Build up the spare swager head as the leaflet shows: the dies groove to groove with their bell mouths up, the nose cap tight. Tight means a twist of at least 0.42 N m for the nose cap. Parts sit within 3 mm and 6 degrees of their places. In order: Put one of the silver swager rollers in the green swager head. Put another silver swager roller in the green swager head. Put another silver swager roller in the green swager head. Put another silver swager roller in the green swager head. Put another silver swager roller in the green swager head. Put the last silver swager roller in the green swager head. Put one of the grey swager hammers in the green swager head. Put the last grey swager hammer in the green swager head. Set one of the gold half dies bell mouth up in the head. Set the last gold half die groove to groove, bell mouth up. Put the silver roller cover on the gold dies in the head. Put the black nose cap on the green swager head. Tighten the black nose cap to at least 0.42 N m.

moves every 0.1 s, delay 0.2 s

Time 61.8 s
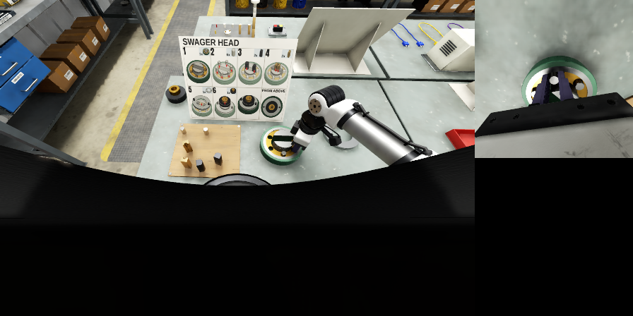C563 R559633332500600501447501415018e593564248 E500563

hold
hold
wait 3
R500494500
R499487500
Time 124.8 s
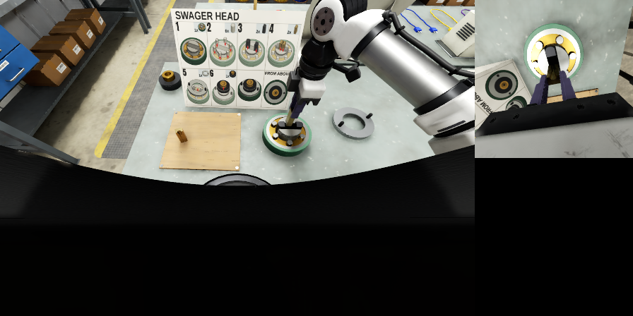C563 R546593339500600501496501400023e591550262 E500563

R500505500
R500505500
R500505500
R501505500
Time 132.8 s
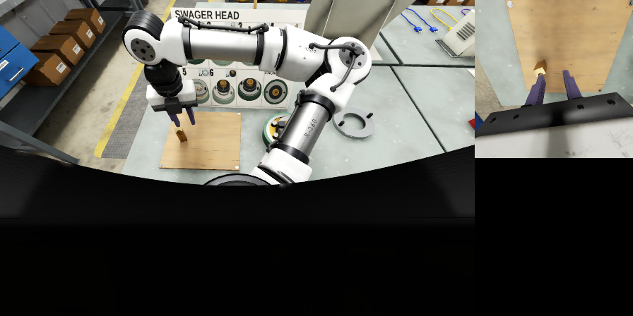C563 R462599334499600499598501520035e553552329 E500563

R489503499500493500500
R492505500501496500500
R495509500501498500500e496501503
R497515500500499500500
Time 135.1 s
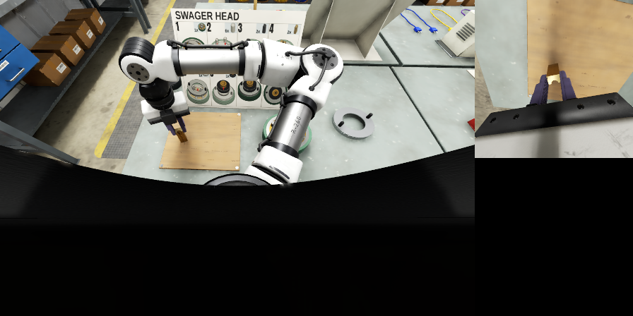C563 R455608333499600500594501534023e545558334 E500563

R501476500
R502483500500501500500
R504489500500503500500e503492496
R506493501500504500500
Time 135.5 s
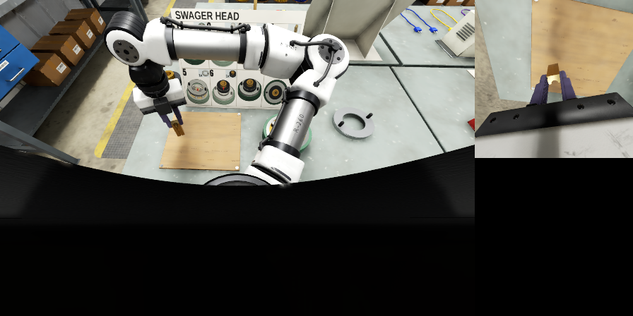C563 R455599333499600500594501534023e545553333 E500563

R510495501500506500500
R515497501500509500500
R520498500500512500500
R523498500500514500500e522497484
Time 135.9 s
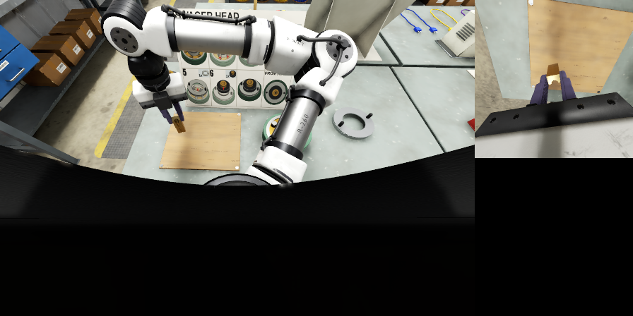C563 R458595334499600500596501528023e547551331 E500563

R525498501500515500500
R526497502500515500500
R526497501500515500500e523498481
R526498501500515500500
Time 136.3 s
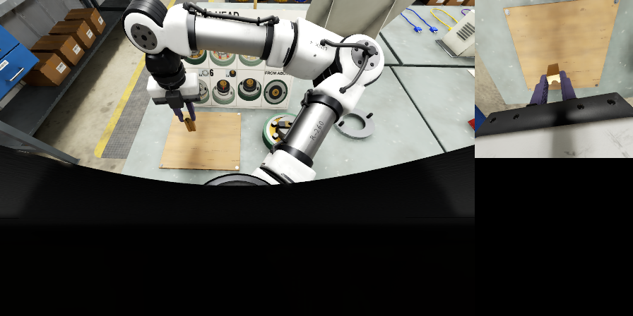C563 R468594334499600500600501508023e557550325 E500563

R525498501500515500500
R525498501499515500500e519498479
R525497501499515500500
R525496501500515499500
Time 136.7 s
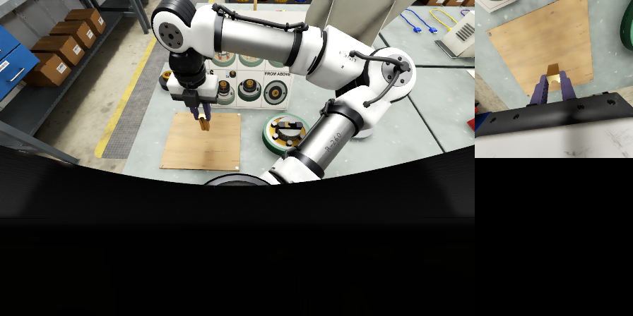C563 R479594335498600501599502485023e567551316 E500563

R525497501500515499500
R525497501500515500500e516498476
R525497501500515500500
R525496501500515500500
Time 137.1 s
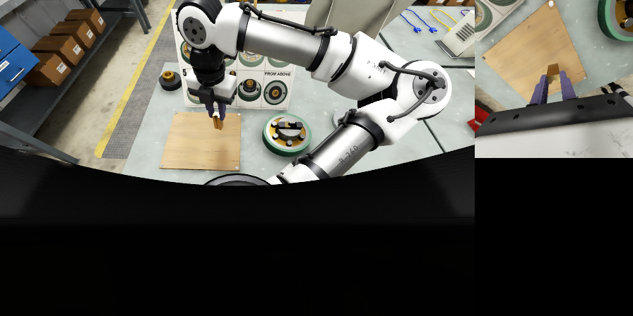C563 R488593335499600500594501466023e574550307 E500563

R525497502500515500500
R526497502500515500500e512499476
R526497501500515499500
R526496500500515499500
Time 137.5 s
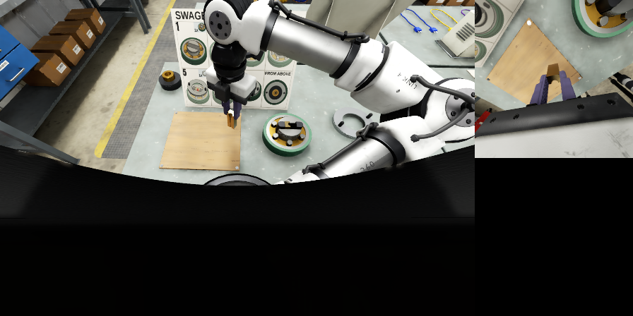C563 R500591336499600500582501443023e581550297 E500563

R526497501500515500500
R526497501500515500500e509499476
R525497502500515500500
R525497502500515500500
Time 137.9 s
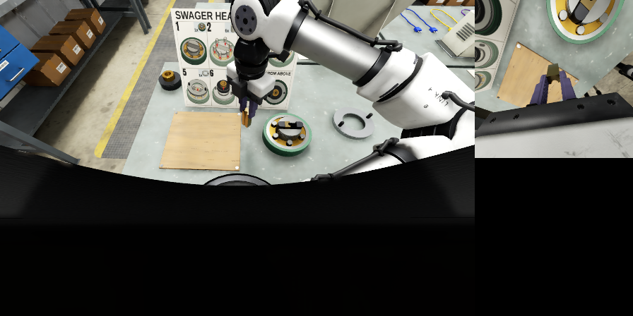C563 R510590336499600501569501428023e585550286 E500563

R526498502500515500500e505498479
R526497501500515500500
R526497500500515499500
R526497501500515499500
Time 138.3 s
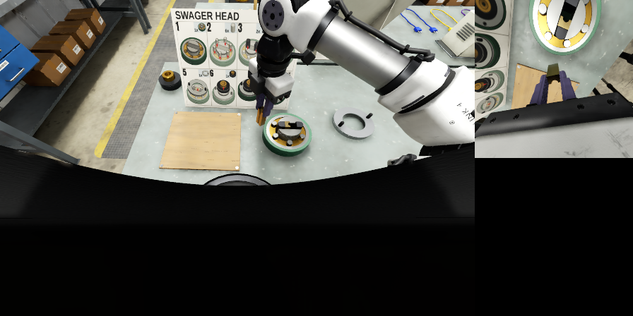C563 R523589337499600501549501413023e588550277 E500563

R525497501500515500500e502497481
R525497501500515500500
R525497501500515500500
R525498501500515500500
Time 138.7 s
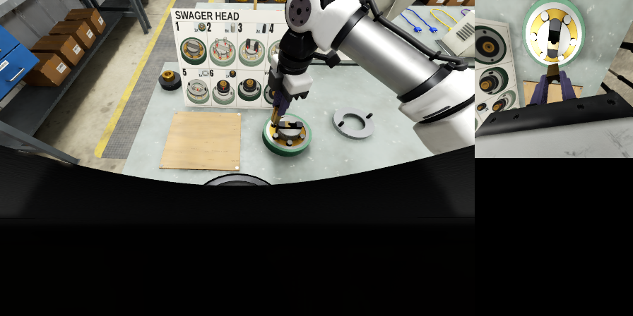C563 R534588338499600501527501404023e590549268 E500563

R522498501500513500500e501497487
R518498501500511500500
R513499501500509499500
R509501501500506499500
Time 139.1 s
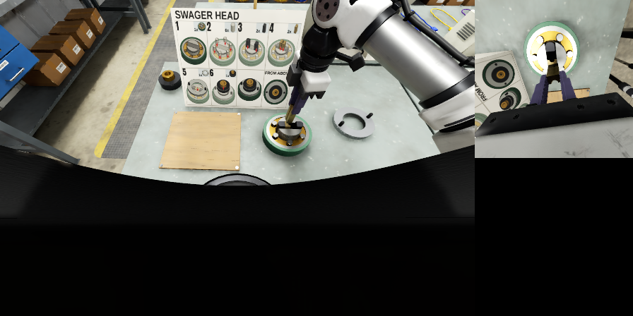C563 R545587338499600501506501400023e590549262 E500563

R505505500500503500500
R503509500
R501510500
R500508500
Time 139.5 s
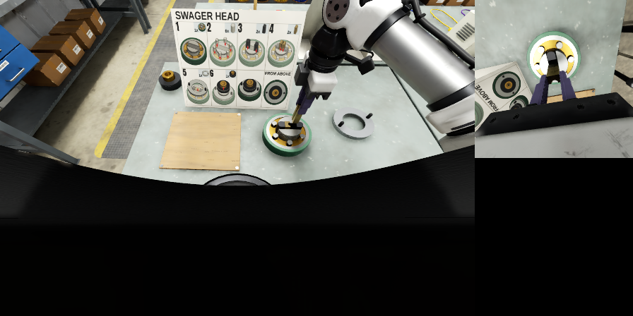C563 R549588339500600501496501400023e590549260 E500563

R500504500
R500501500500501500500
hold
hold
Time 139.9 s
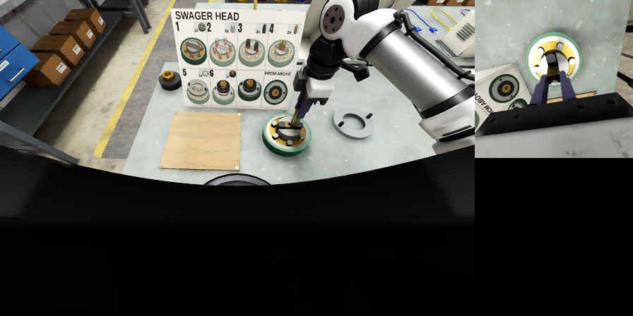C563 R549592339500600501496501400023e591551260 E500563

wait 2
R501500501
R501502501500499500500
R500504501e500499499
R500504501
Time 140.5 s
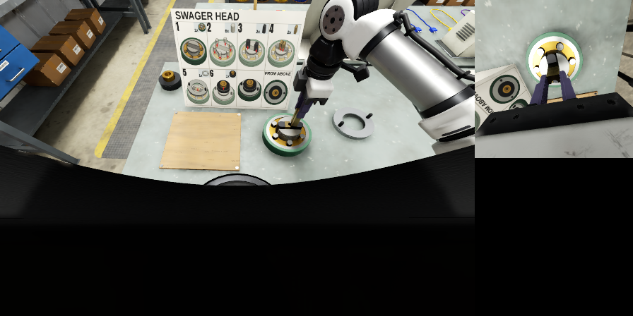C563 R550592339500600501495501400023e591551260 E500563

R500504500
hold
hold
hold
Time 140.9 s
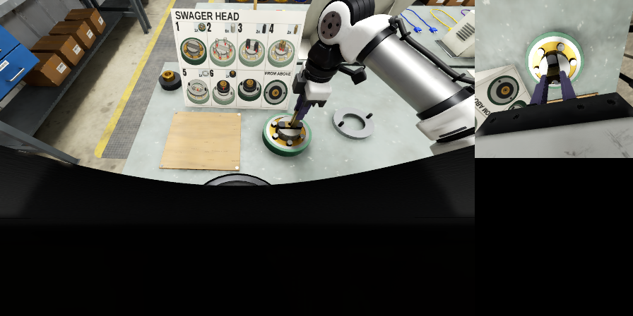C563 R550594339500600501496501400023e591552260 E500563

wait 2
R500501500
R500503500
R500505500
R499505500
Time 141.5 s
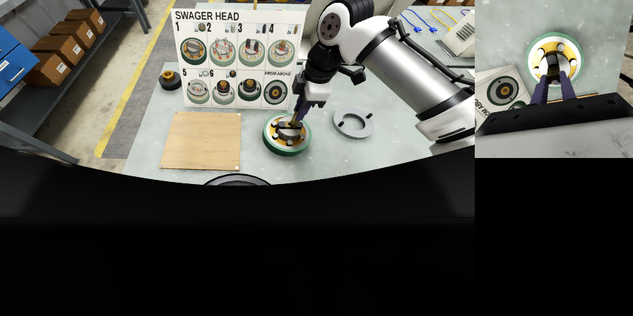C563 R550595339500600501496501400023e591552260 E500563

R500505500
R500504500
R500502500
hold
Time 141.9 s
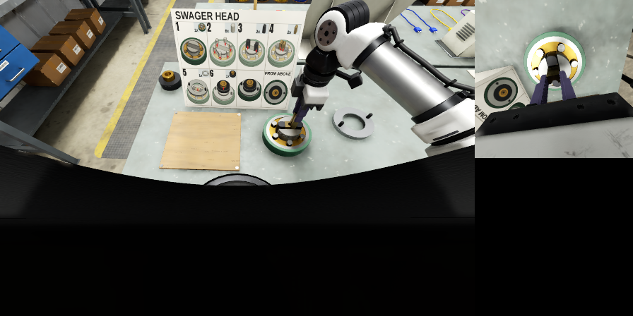C563 R550597339500600501496501400023e591553260 E500563

hold
R500502500
R500505499
R499508500
R500509500
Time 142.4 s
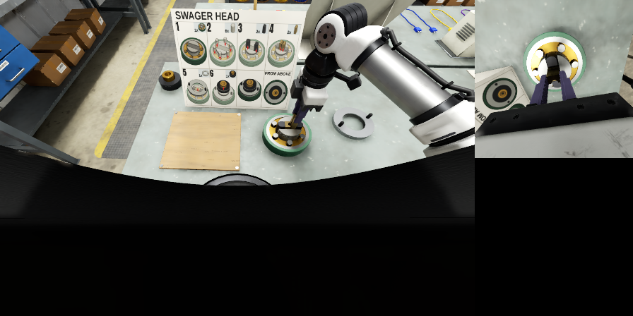C563 R550598339500600501496501400023e592554260 E500563

R500509500
R501510500e501502498
R500510500
R500509499
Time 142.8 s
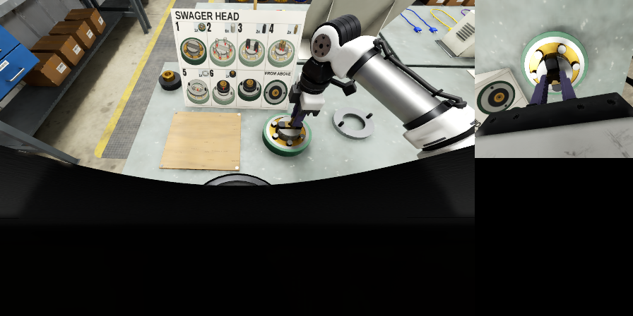C563 R549602339500600501496501400023e592556260 E500563

R500507499
R501504500
hold
R500500500
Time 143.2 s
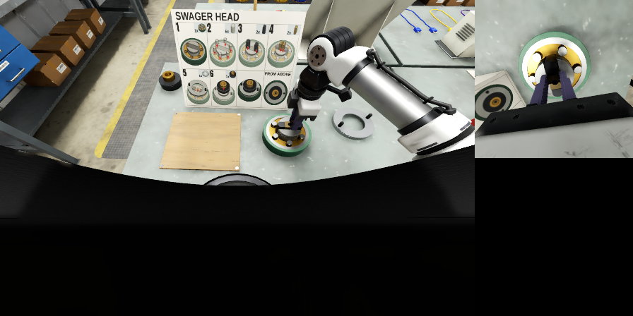C563 R550607339500600501496501400023e592558259 E500563

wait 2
R500501500
R500502500
R499502500
R499501500
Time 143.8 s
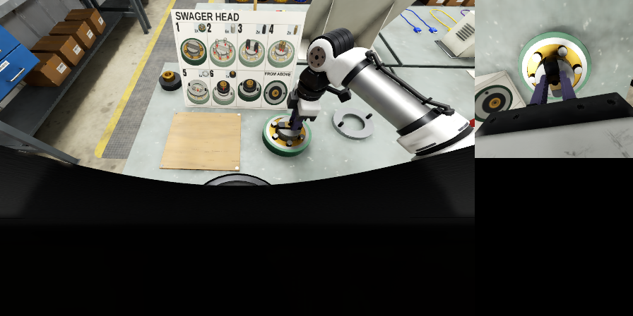C563 R550607339500600501496501400023e593558260 E500563

hold
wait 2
R500500500500501500514
hold
hold
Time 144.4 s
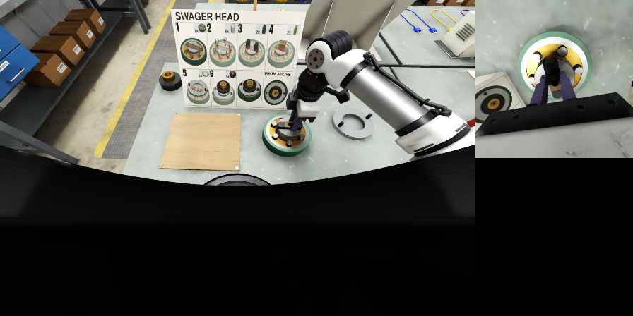C563 R549608339500600501496501400023e593559260 E500563

hold
hold
hold
hold
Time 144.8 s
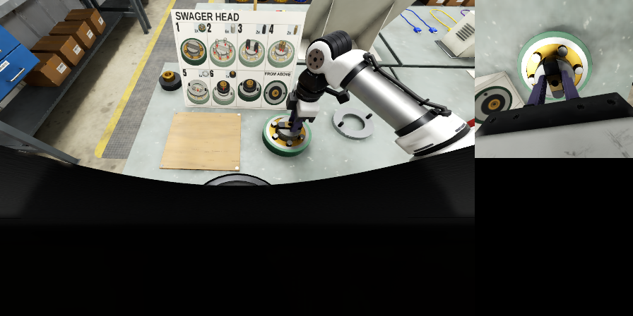C563 R549608339500600501495501400037e593559260 E500563

hold
R500495500500500500540
R500490500500500500540
R500488500500500500540
R500489500500501500529
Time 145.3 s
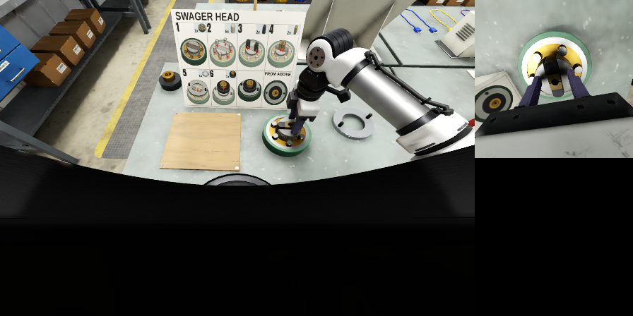C563 R550606339500600501495501400059e593559260 E500563

R500493500500503500500
R500497500500505500500
R499499500500508500500e498494498
R499499500500511500500
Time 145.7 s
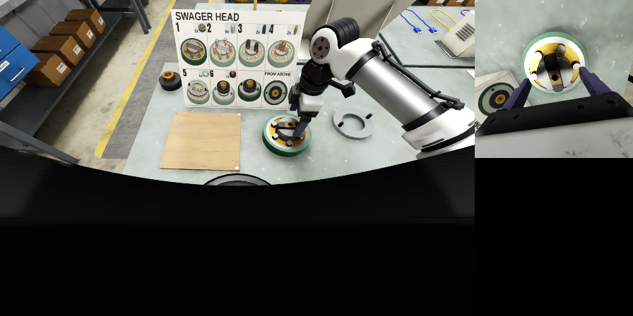C563 R550603339500600501492501400095e592557260 E500563

R499500500500514500500
R499500500500517500500
R499500500500518500500
R500500500500518500500e499492498
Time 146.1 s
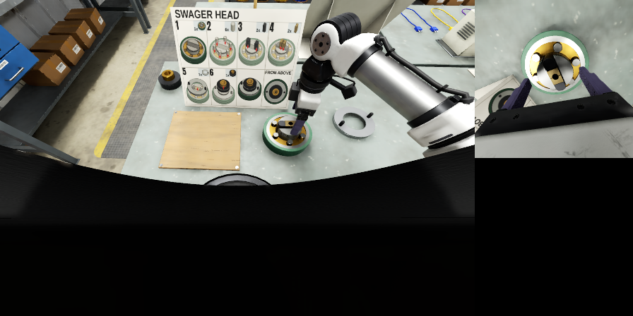C563 R549601339500600501474501403095e591553259 E500563

R500500500500518500500
R499500501500518500500
R499500501500517500500
R499500500500517500500e498492498
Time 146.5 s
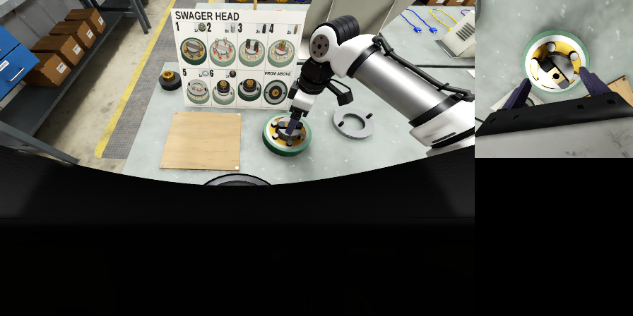C563 R549602339501600501449501414095e591551259 E500563

R499500500500518500500
R499500500500518500500
R499500500500518500500
R499499500500518500500e497491497
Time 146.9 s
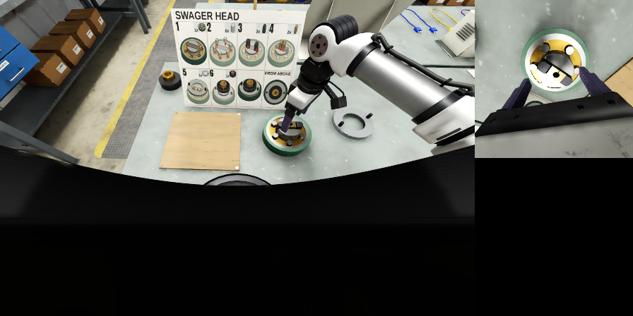C563 R549602340501600501428501431095e590548259 E500563

R499499500500517500500
R499500500500517500500
R499500500500518501500
R499500499500518500500e501502499
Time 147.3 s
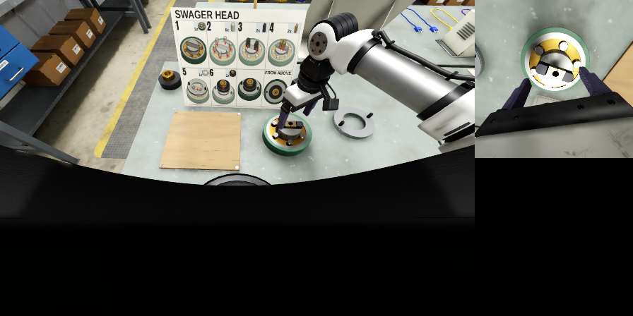C563 R549601340501600500412501452095e589544258 E500563

R499500499500518500500e504508501
R499500500500517500500
R499501500500516500500
R499501500500515500500
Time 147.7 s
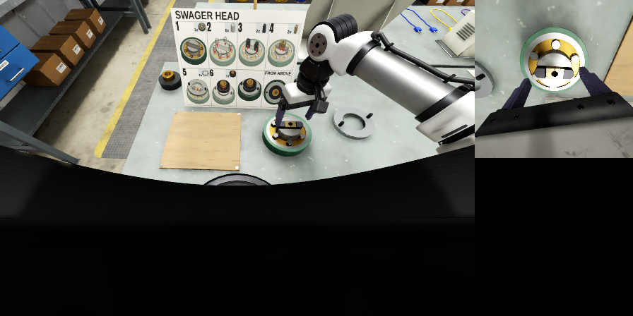C563 R548602339501600500402501478095e589546258 E500563

R500500500500513500500
R500500501500510500500
R499501501500506500500
R499503500500503500500
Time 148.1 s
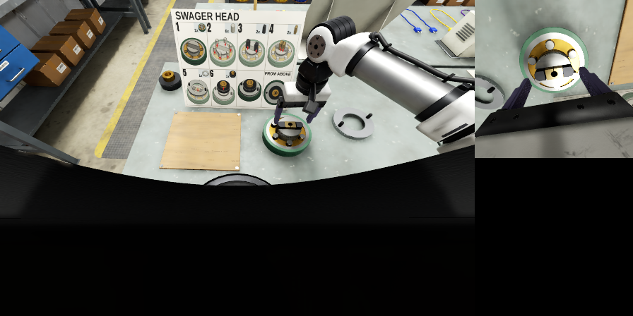C563 R548602339501600500400501499095e589544258 E500563

R500506500
R500507500
hold
R500501500
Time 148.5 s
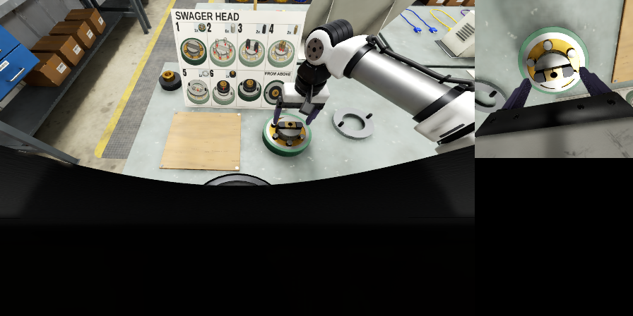C563 R548604339501600500400501504095e589544259 E500563

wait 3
R500504500
R500508500500501500500
R501511500
R501513500e501503499
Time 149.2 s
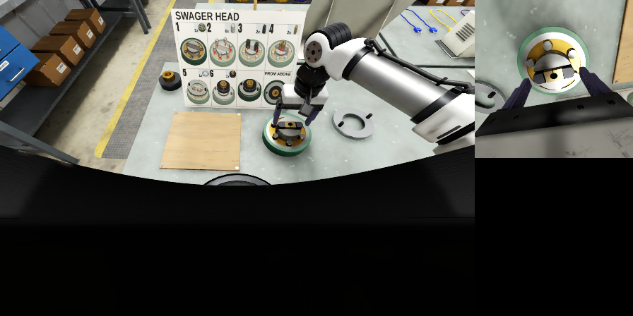C563 R548605339501600500400501504095e589545259 E500563

R501515500
R500514499
R500510499
R500506500
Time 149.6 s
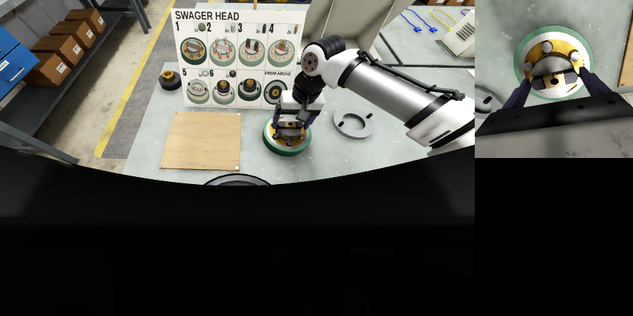C563 R549611339501600500400501504095e590547259 E500563

R500503501
hold
R500500500
hold
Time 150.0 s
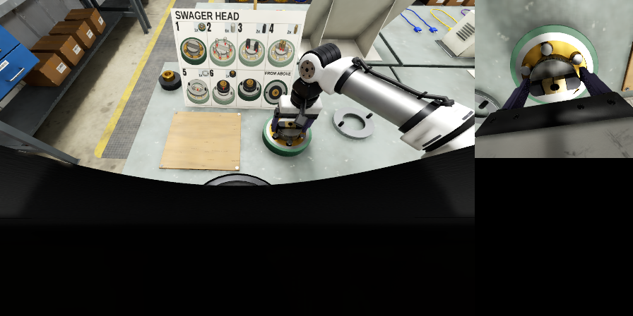C563 R548614339501600500400501504095e590549259 E500563

hold
hold
R500500500500500500496
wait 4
R500500500500500500496
hold
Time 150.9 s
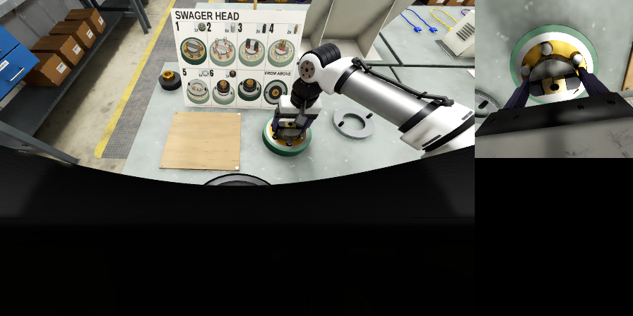C563 R548614339501600500400501504091e590549259 E500563

R500500500500500500496
hold
R500500500500500500496
hold
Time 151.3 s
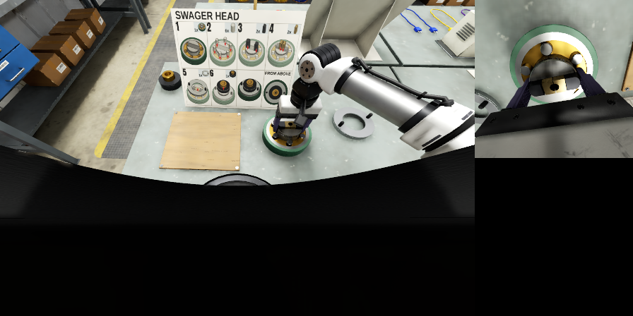C563 R548614339501600500400501504083e590549259 E500563

R500500500500500500496
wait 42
R500500500500500500514
R500500500500500500510
hold
hold
hold
hold
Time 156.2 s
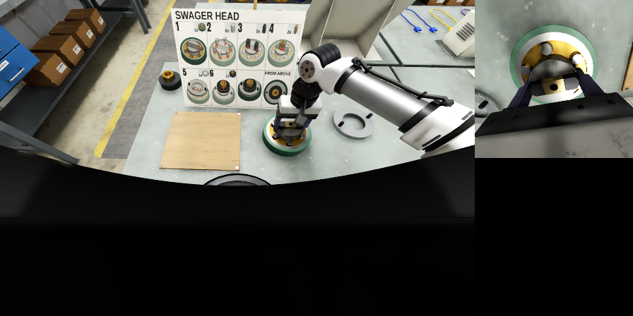C563 R548614339501600500400501504080e590549259 E500563

hold
hold
R500495500
R500488500
R500480500
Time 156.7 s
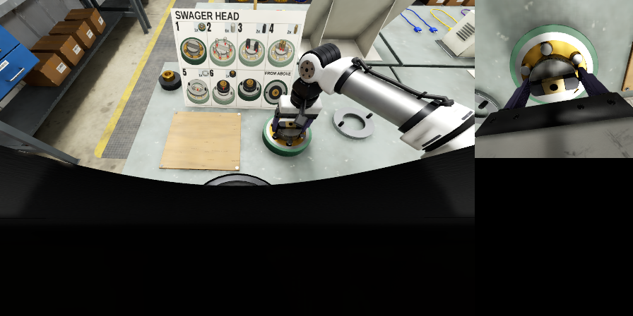C563 R548614339501600500400501504090e590549259 E500563

R500475500e496487497
R501478500
R502484500
R501492500
